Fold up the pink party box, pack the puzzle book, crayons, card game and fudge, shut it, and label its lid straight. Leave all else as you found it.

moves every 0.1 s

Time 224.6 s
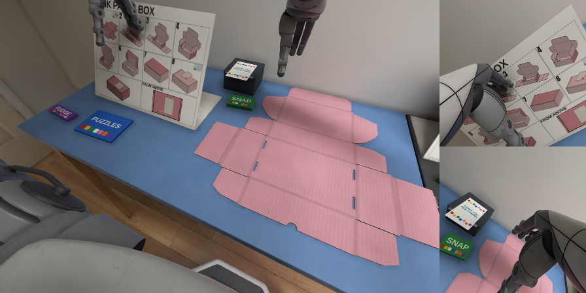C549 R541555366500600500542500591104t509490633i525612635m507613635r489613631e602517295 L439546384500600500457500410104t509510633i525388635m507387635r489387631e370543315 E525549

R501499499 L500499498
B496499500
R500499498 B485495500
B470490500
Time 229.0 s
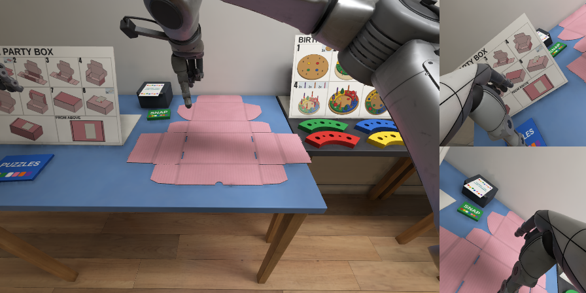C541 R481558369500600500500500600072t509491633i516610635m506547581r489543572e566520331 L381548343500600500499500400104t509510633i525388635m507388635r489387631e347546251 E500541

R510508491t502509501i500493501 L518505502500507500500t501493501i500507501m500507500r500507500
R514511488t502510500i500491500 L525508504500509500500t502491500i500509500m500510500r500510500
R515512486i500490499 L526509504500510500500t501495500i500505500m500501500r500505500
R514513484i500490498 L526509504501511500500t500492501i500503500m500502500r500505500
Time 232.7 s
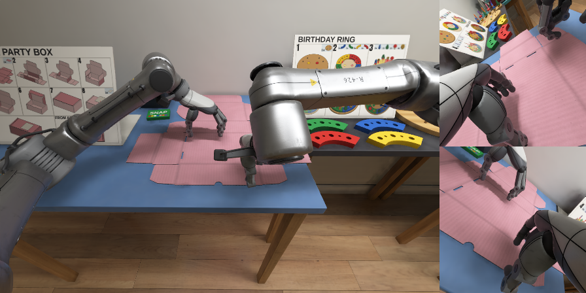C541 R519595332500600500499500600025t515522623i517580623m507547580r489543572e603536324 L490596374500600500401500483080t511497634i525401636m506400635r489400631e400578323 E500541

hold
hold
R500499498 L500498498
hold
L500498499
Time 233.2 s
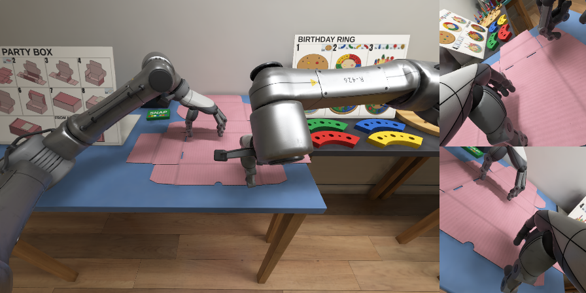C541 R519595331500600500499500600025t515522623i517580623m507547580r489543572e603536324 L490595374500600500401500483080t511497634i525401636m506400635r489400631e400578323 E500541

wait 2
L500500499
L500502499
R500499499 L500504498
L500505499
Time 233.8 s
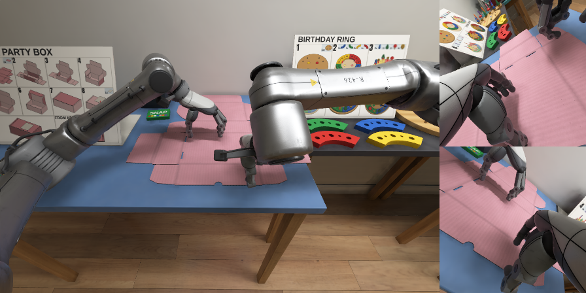C541 R519595331500600500499500600025t515522623i517580623m507547580r489543572e603536324 L490596374500600500401500483080t511497634i525401636m506400635r489400631e400579323 E500541

L500505500
L500505499
L500505498
L499505498
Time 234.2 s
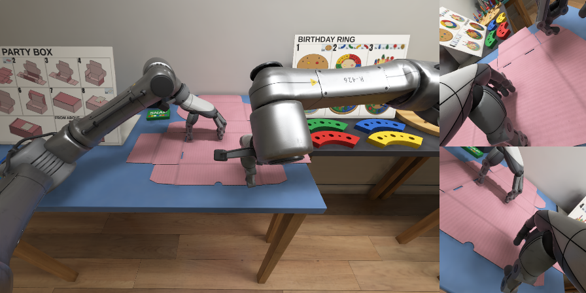C541 R519595331500600500499500600025t515522623i517580623m507547580r489543572e603536324 L490599374500600500401500483080t511497634i525401636m506400635r489400631e400580322 E500541

L499504499
L500504499
L500505499
L499506498
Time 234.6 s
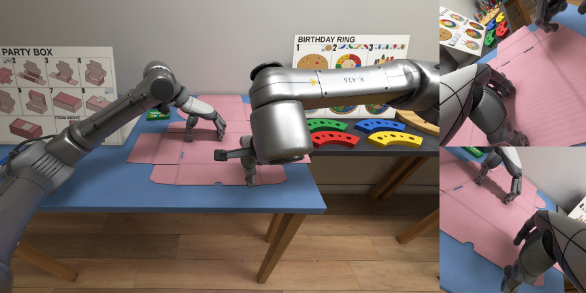C541 R519595331500600500499500600025t515522623i517580623m507547580r489543572e603536324 L490601374501600500401501483080t511497634i525401636m506401635r489400631e400581322 E500541

L500499499
hold
hold
hold
hold
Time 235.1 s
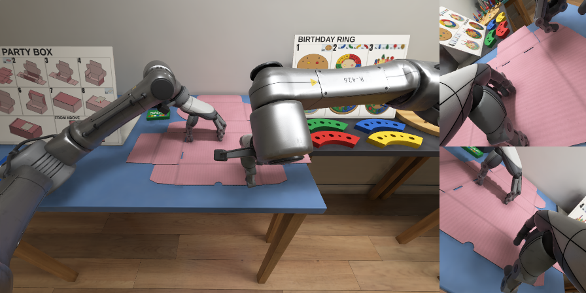C541 R519595331500600500499500600025t515522623i517580623m507547580r489543572e603536324 L490600374501600500401501483080t511497634i525401636m506400635r489400631e400581322 E500541

hold
L500500499
L500502499
L500503499
L500504498
Lt500498500m500501501
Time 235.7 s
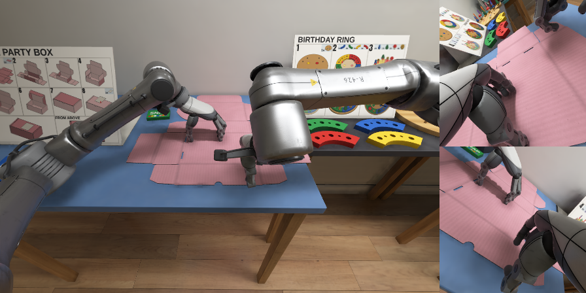C541 R519595332500600500499500600025t515522623i517580623m507547580r489543572e603536324 L490601374501600501401501483080t511497634i525401636m506401635r489400631e400581322 E500541

L499504499t500493500i500502500m500503500
L499505499t500490500i500504500
Lt500490500
Lt500492500
Lt500496500i500503500m500502500
Lt500498500i500502500m500501501
Lt500499500
Li500501500
Ri504495502 Lt499500500
Ri504492500
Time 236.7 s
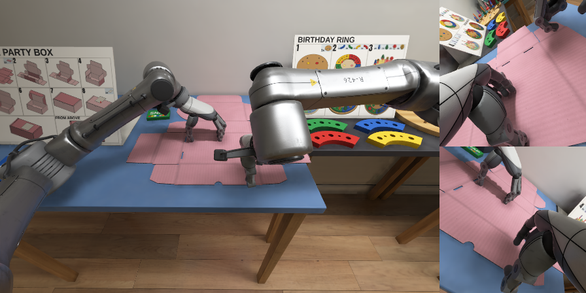C541 R519595332500600500499500600024t515522623i518579624m507547580r489543572e603537324 L490601374501600501401501483077t511495634i525402635m506401635r489400631e400581322 E500541

Ri504489497 Lt500501500
Ri503489496
Ri502490496 Li500499500
Ri501490495
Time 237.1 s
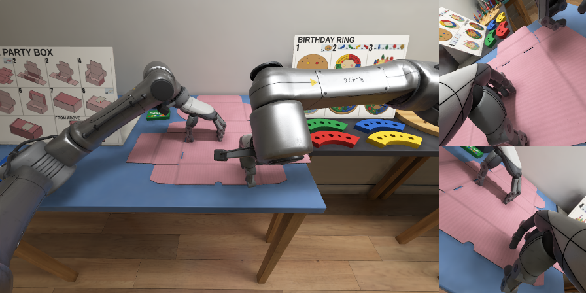C541 R519595332500600500499500600017t515522623i523565620m507547580r489543572e603537324 L490601374501600501401501483077t511495634i525402635m506401635r489400631e400582322 E500541

Ri501490495
Ri500491494
Ri499491494
Ri499492493
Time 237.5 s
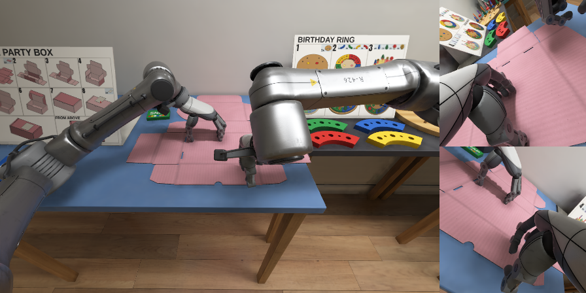C541 R519595332500600500499500600011t515522623i523552613m507547580r489543572e603537324 L490601374501600501401501483078t511495634i525401635m506401635r489400631e400582322 E500541

Ri499492493 Lt500501500
Ri500493493
Ri499493492
R500502500i499494492
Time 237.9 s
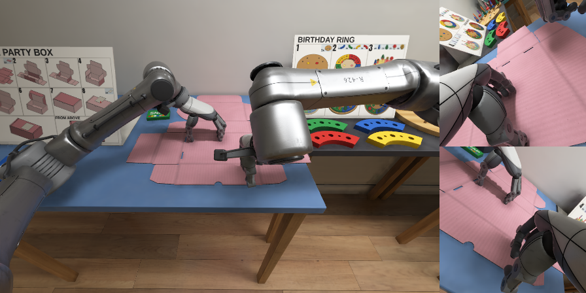C541 R519595332500600500499500600006t515522623i522542604m507547580r489543572e603537324 L490601374501600501401501483078t511495634i525401635m506401635r489400631e400582322 E500541

R500509500i499494492
R499515501i499495492
R500518501i499496492
R500514501500501500500i499497493
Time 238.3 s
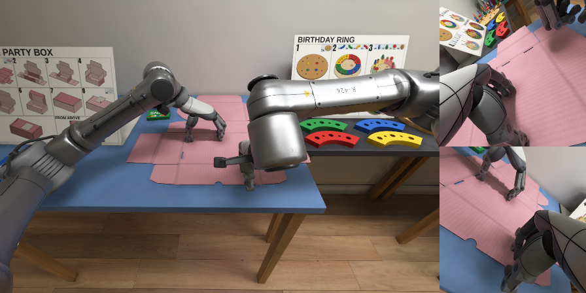C541 R519601332500600500499500600002t515523623i521535593m507547580r489543572e603540325 L490601374501600501401501483078t511495634i525401635m506401635r489400631e400582322 E500541

R500507500i500499494
Ri500500496
Ri500501496
Ri500501497
Ri500501497
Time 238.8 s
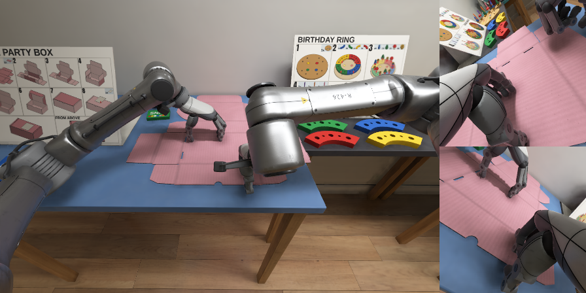C541 R519603332500600500500500600002t515523623i520535584m507547580r489543572e602542325 L490601374501600501401501483078t511495634i525401635m506401635r489400631e400582322 E500541

R500501500i500501498
R500502500
R500503500i500500499
R499503500
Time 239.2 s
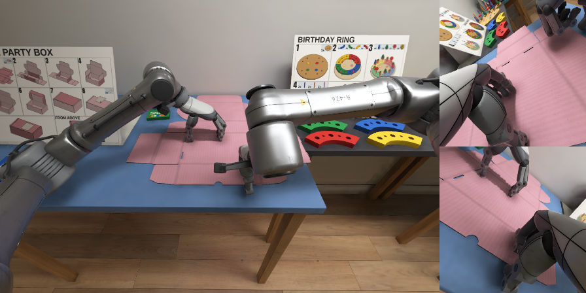C541 R519604333500600500500500600003t515523623i520536583m507547580r489543572e602542325 L490601374501600501401501483078t511495634i525401635m506401635r489400631e400582322 E500541

R499502500
R500502500
R500502500
R500499499
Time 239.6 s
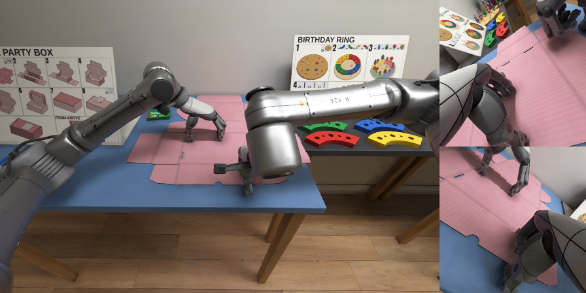C541 R518605333500600500500500600003t515522622i520536582m507547580r489543572e602543325 L490601374501600501401501483078t511495634i525401635m506401635r489400631e400582322 E500541

hold
hold
R500500500
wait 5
R500501499
hold
R500500501
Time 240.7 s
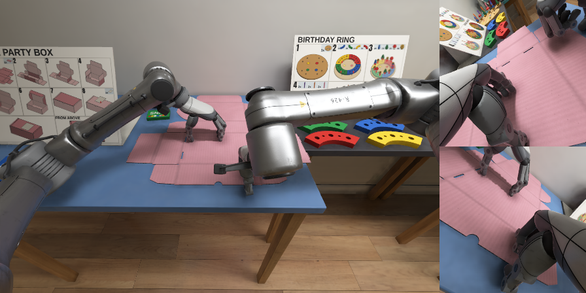C541 R519605333500600500500500600003t515523622i520536582m507547580r489543572e602543325 L490601374501600501401501483078t511495634i525401635m506401635r489400631e400582322 E500541

R500500502
R500501502
R500501502
R500500502
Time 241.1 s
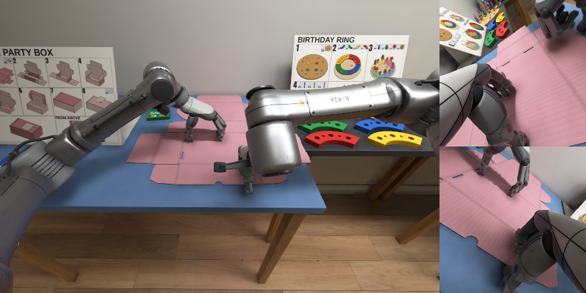C541 R518605334500600500500500600004t515522622i520536582m507547580r489543572e603543325 L490601374501600501401501483078t511495634i525401635m506401635r489400631e400582322 E500541

R500500502
R500501502
R500501502
R500500502
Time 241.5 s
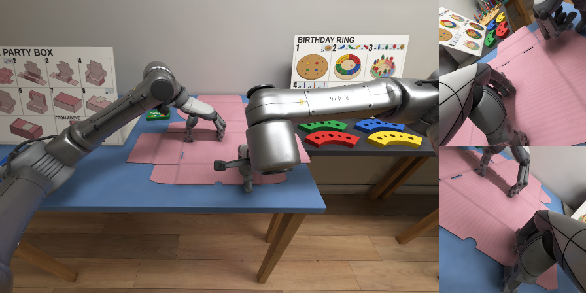C541 R518605335500600500500500600004t515522622i520536582m507547580r489543572e603543325 L490601374501600501401501483078t511495634i525401635m506401635r489400631e400582322 E500541

R500500502
R500501502
Rt500501500
R500500501
hold
R500500501
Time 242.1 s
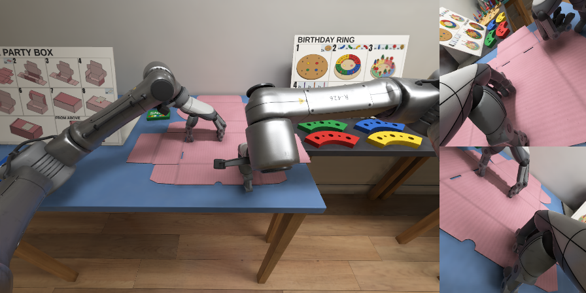C541 R518605335500600500500500600005t515520622i520536582m507547580r489543572e603543325 L490601374501600501401501483078t511495634i525401635m506401635r489400631e400582322 E500541

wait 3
R500501501
R500501502
R500500502
R500500502
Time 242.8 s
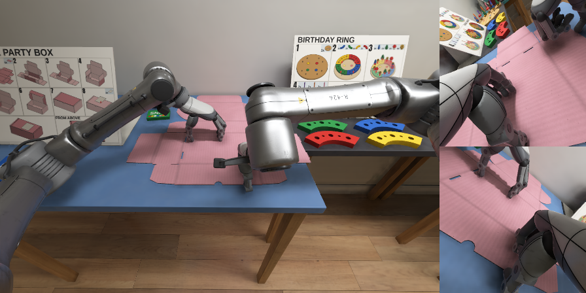C541 R518605336500600500500500600007t514518622i520536582m507547580r489543572e603543325 L490601374501600501401501483078t511495634i525401635m506401635r489400631e400582322 E500541

R501501502
R501501502
R500500502
R500500502
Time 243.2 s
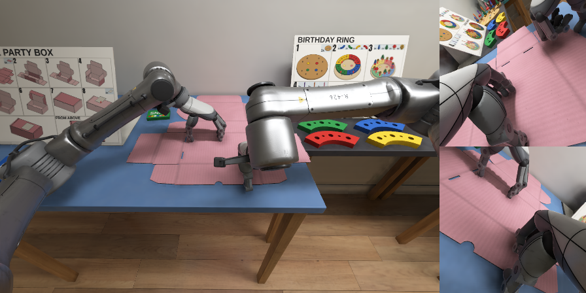C541 R518605336500600500500500600008t514517623i520536582m507547580r489543572e603543325 L490601374501600501401501483078t511495634i525401635m506401635r489400631e400582322 E500541

R500501502
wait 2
R500500501
R501499500
R501498500
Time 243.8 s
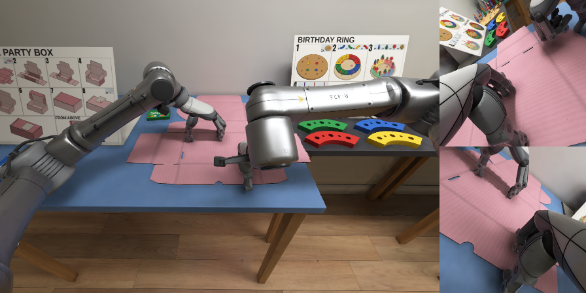C541 R519605337500600500500500600008t514517623i520536582m507547580r489543572e603543325 L490601374501600501401501483078t511495634i525401635m506401635r489400631e400582322 E500541

R500497500
R499495500
R499494501
R500495501
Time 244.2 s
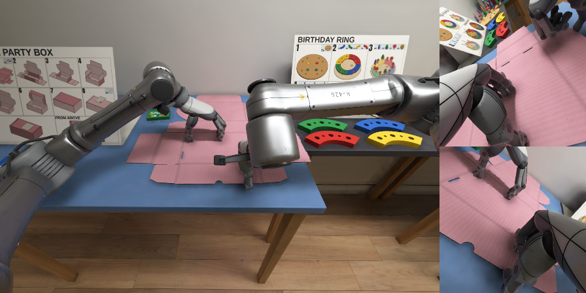C541 R519603337500600500500500600008t514518623i520536582m507547580r489543572e603542325 L490601374501600501401501483078t511495634i525401635m506401635r489400631e400582322 E500541

R500495500
R499495500
R499496500
R500498500
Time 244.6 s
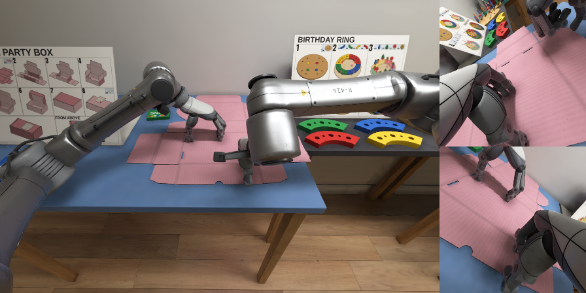C541 R518601337500600500500500600003t515522622i520536582m507547580r489543572e603541325 L490601374501600501401501483078t511495634i525401635m506401635r489400631e400582322 E500541

hold
hold
hold
L500498501
L500492504
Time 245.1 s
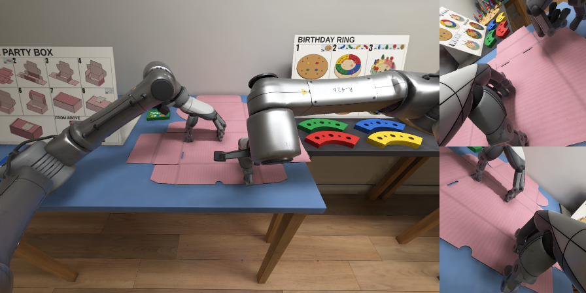C541 R519601337500600500500500600003t515522622i520536582m507547580r489543572e604541324 L490600374501600500401501483078t511496634i525401635m506401635r489400631e400581322 E500541

L500488509499502500500t500501500m500499500
L499488514500504500500t500501500
L499493519500505500500t500501500
L499498523500506500500
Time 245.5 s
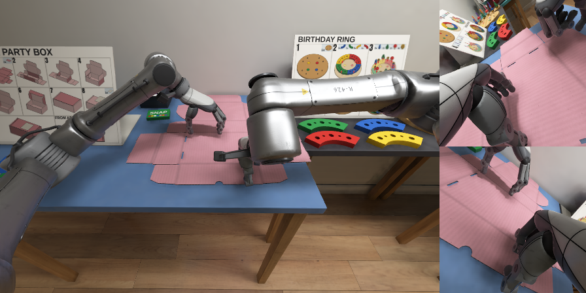C541 R519601337500600500500500600003t515522622i520536582m507547580r489543572e603540324 L489597380501600499401500488079t511496634i525401635m506401635r489400631e404577325 E500541

L500499524500507500500
L501499522500507501500
L501500520500506501500
L501502519501505500500
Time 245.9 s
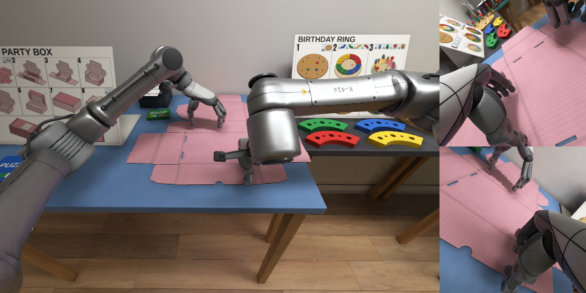C541 R518601337500600500500500600003t515522622i520536582m507547580r489543572e603540324 L490597390500600498400500498080t511497634i525401635m506401635r489400631e412573329 E500541

L501507515
L500509511
L500507505
hold
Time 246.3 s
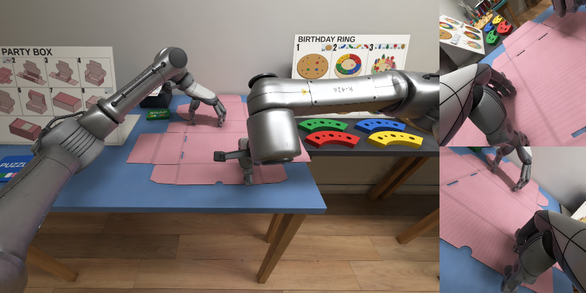C541 R518601337500600500500500600003t515522622i520536582m507547580r489543572e603540324 L490600396500600499400500501080t511497634i525401635m506401635r489400631e416572331 E500541

hold
L499499499
hold
hold
Le499491502
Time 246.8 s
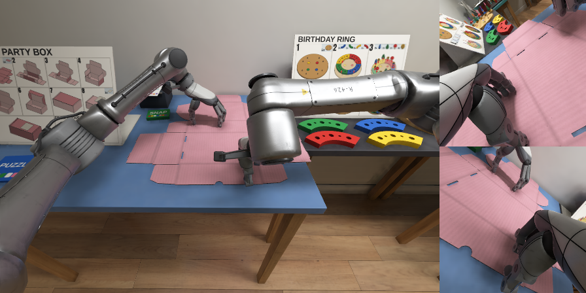C541 R518601337500600500500500600003t515522622i520536582m507547580r489543572e603540324 L490600396500600499400500500080t511497634i525401635m506401635r489400631e416572331 E500541

Le492477502
L500499499e490468502
L500499499500500500500e493465502
Lm501500500e495465501
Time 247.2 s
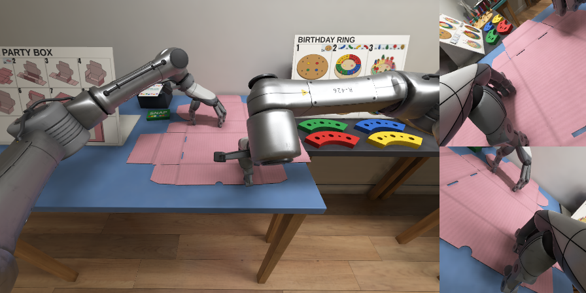C541 R519602337500600500500500600003t515522622i520536582m507547580r489543572e603541324 L490601396500600499400500501080t511497634i525401635m506401635r489400631e412560331 E500541

Re501503500 Le498465501
Le502466500
Le505467500
Le508469500
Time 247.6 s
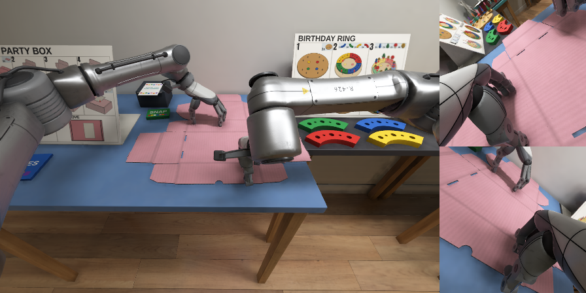C541 R519601337500600500500500600003t515522622i520536582m507547580r489543572e603541324 L490600396500600499400500501080t511497634i525401635m507400635r489400631e411544331 E500541

Le510472500
hold
Lm499500500
hold
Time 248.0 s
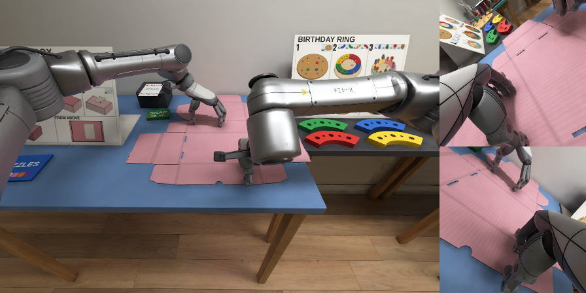C541 R518601337500600500500500600003t515522622i520536582m507547580r489543572e603541324 L490600396500600499400500500080t511497634i525401635m506401635r489400631e413537331 E500541

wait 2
L500500499
L499502499
L499504499
L500499499m501500501
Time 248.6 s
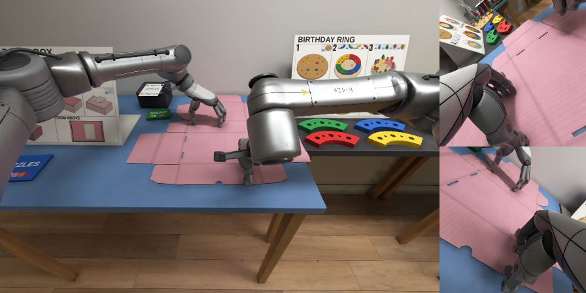C541 R519601337500600500500500600003t515522622i520536582m507547580r489543572e603541324 L490601396501600499400501501080t511497634i525401635m506400634r489400631e413537331 E500541

hold
hold
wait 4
L499501499
L499502499m499500500
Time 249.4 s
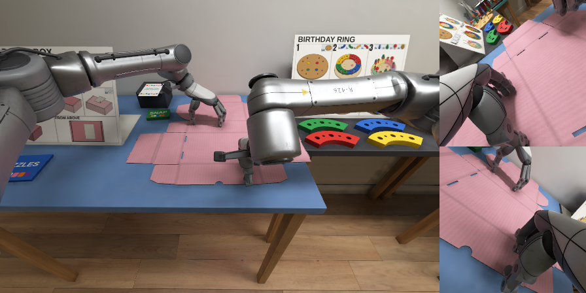C541 R518601337500600500500500600003t515522622i520536582m507547580r489543572e603541324 L490600396500600499400500500080t511497634i525401635m507400635r489400631e413537331 E500541

L500503498m499501500
hold
L499503499
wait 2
L499503499m501500501
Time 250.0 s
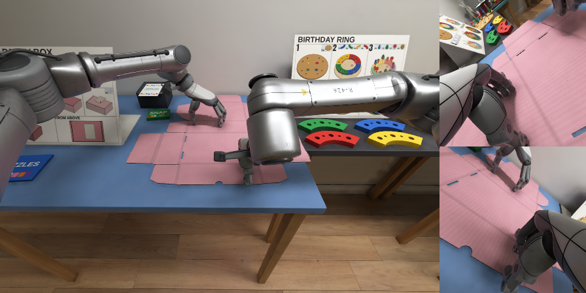C541 R518601337500600500500500600003t515522622i520536582m507547580r489543572e603541324 L490601396501600499400501501080t511497634i525401635m506401635r489400631e412538331 E500541

L499504499500500500500
hold
L499505499
L499505499499500500500t500501500
hold
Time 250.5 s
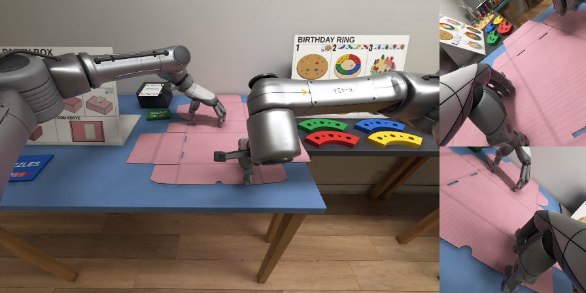C541 R518601337500600500500500600003t515522622i520536582m507547580r489543572e603541324 L490601396502600500400502500080t511497634i525401635m506401635r489400631e412538331 E500541

Lm500500501
L499504499500500500500
hold
Lt500500501
hold
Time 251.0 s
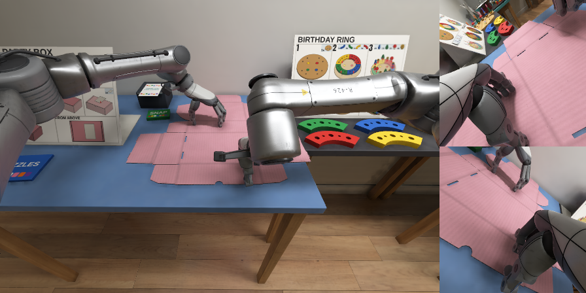C541 R518601337500600500500500600003t515522622i520536582m507547580r489543572e603541324 L490601396502600500400502500080t511497634i525401635m506401635r489400631e412538331 E500541

hold
Lm501499501
B497500500
B487500500
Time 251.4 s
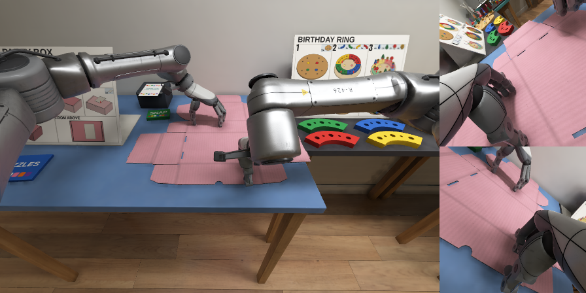C541 R518602337500600500500500600003t515522622i520536582m507547580r489543572e603541324 L490601396502600500400502500080t511497634i525401635m506401636r489400631e412538330 E500541

Lt500501499 B472500500
Lm501499500 B458500500
B449500500
Lt500498500 B444500499
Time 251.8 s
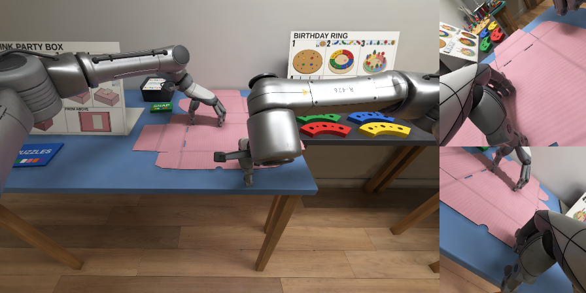C541 R519601336500600500500500600003t515522622i520536582m507547580r489543572e603541324 L490601396502600500400502500082t511499633i525401635m506400635r489400631e411538330 E500541

B444500499
B449500500
Lt500498500 B458500500
Lt500498500 B471500500
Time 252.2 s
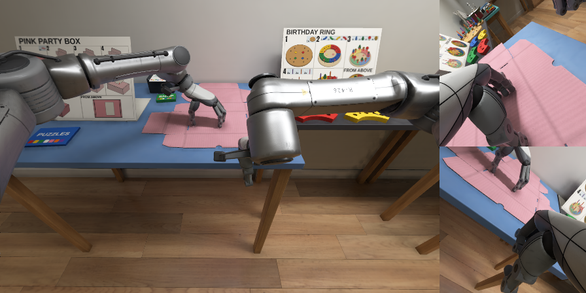C541 R518601337500600500500500600003t515522622i520536582m507547580r489543572e603541325 L490601397502600500400502500081t511498633i525401635m506400635r489400631e412539332 E500541

Lt500498501 B486500500
Lt500498501
hold
Lm501500500
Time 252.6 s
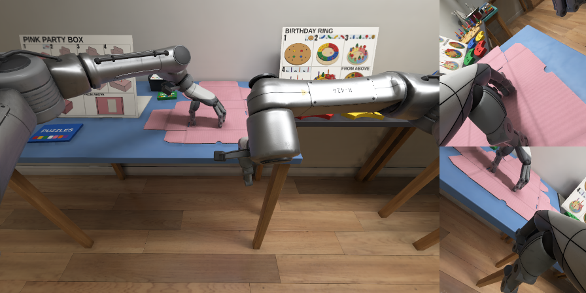C541 R519602337500600500500500600003t515522622i520536582m507547580r489543572e604541324 L490601396502600499400502500081t511498634i525401635m508401635r489400631e412538331 E500541

Lm500500501
hold
Lt500497500m499500501
hold
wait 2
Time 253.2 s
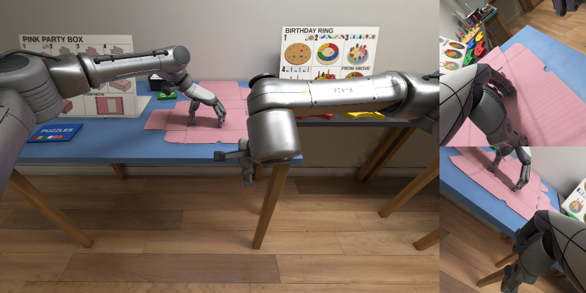C541 R519601337500600500500500600003t515522622i520536582m507547580r489543572e604541324 L490601396502600500400502500081t511498634i525401635m507401635r489400631e412538331 E500541

L501494503500500500500t500501500i500497500m499496500r500497500
L502489507t499505500i500493500m498492500r500494500
L504488511t498510500m499490500r500491500
L506491513500499501500t498511499i500491500m500490500r500490500
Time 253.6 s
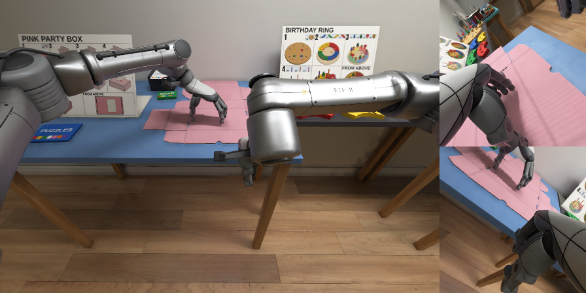C541 R519601337500600500500500600003t515522622i520536582m507547580r489543572e604541324 L491598399502600499400502501093t510503634i525395635m506393636r489394631e415538331 E500541

L506495515500498501500
L507498516501498501500i500496499
L507499516
L506499514501499501500
